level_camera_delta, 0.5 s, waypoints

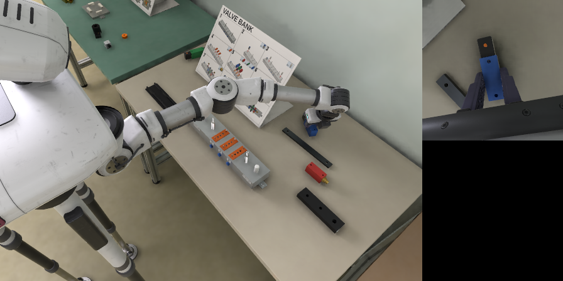R 379 903 745, -5 94 35, 99 0 16, 25. Base. Camera 937, 0 80 60, 100 0 0

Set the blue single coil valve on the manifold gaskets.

R487472488500508500475 B500500500
